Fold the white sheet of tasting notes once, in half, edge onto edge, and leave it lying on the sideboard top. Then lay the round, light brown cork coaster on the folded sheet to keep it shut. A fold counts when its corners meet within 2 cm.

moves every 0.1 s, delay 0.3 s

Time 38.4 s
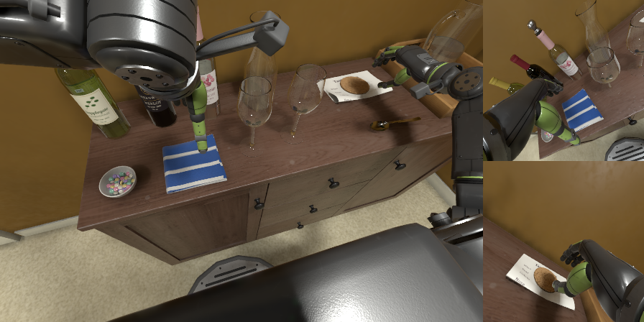C556 R605586388486584552477446581053t515513625i521581626m504581625r488582622l472585610e615589278 L481564317500600500528500404096t515512623i521394624m504394625r487393622l472396602e411510284

hold
hold
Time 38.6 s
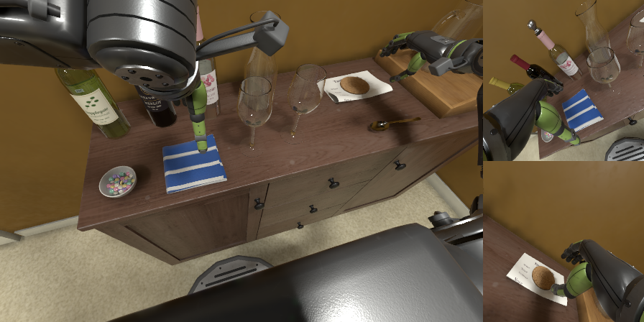C556 R606581386487588546476452585061t515509625i521585626m504585625r488586622l472588609e616586279 L481564317500600500528500404096t515512623i521394624m504394625r487393622l472396602e411510284

hold
hold
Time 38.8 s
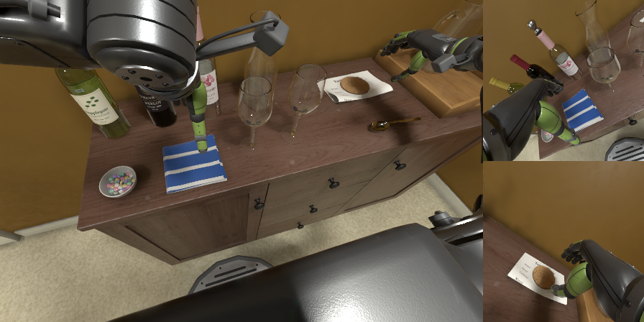C556 R606581386487588545476453585062t515508625i521586626m504585625r488586622l472588609e617586279 L481564317500600500528500404096t515512623i521394624m504394625r487393622l472396602e411510284

hold
hold
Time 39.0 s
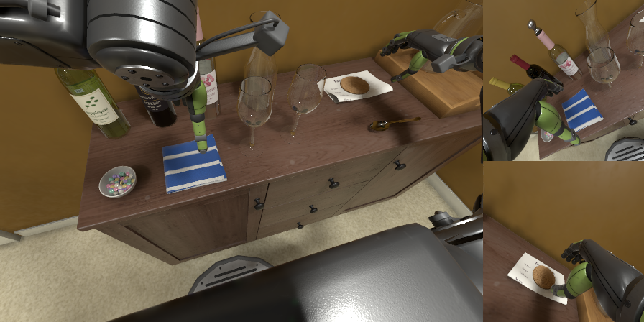C556 R606581386487588545476453585062t515508625i521586626m504585625r488586622l472588609e616586279 L481564317500600500528500404096t515512623i521394624m504394625r487393622l472396602e411510284

hold
hold
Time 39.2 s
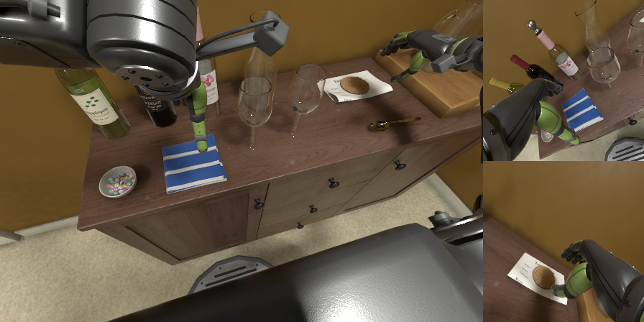C556 R606581386487588545476453585062t515508625i521586626m504585625r488586622l472588609e616586279 L481564317500600500528500404096t515512623i521394624m504394625r487393622l472396602e411510284

hold
hold
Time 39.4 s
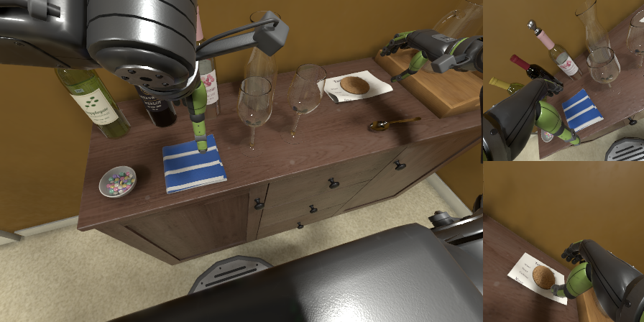C556 R606581386487588545476453585062t515508625i521586626m504585625r488586622l472588609e616586279 L481564317500600500528500404096t515512623i521394624m504394625r487393622l472396602e411510284

hold
hold
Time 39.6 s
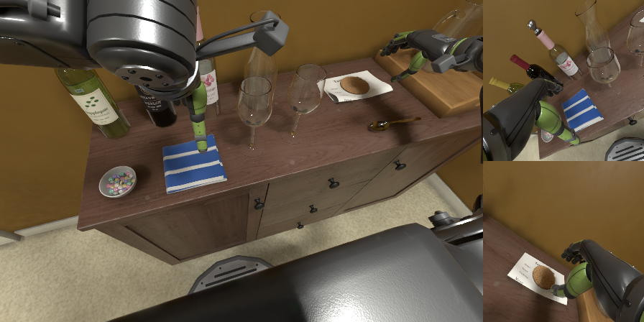C556 R606581386487588545476453585062t515508625i521586626m504585625r488586622l472588609e616586279 L481564317500600500528500404096t515512623i521394624m504394625r487393622l472396602e411510284

done
